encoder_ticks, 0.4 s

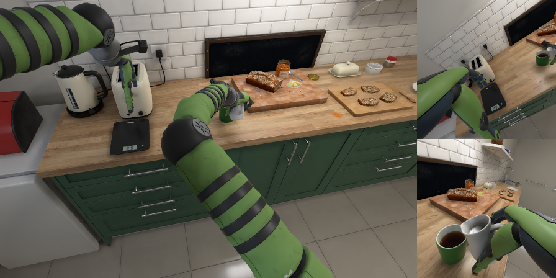R joints -44 76 -79 81 17 30 80, 814 -304 113, 37 -5 -93, 22 -97 14, 71, tips 15 -5 148, 24 81 144, 6 81 144. L joints -28 20 -2 89 -41 50 41, 651 91 354, 0 0 -100, -100 0 0, 118, tips 15 27 141, 23 -110 144, 6 -110 144. Torso joints 516. Camera 55 -16 723, 70 -15 -70, -21 -98 0
1548,2909,1152,2970,2241,2395,2957,71,15,-5,148,24,81,144,6,81,144,1732,2274,2030,3060,1580,2619,2512,118,15,27,141,23,-110,144,6,-110,144,516

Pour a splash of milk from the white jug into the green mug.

1603,2914,1163,2836,2204,2554,2917,58,16,24,150,21,59,139,6,70,141,1732,2274,2030,3060,1580,2619,2512,118,15,27,141,23,-110,144,6,-110,144,516
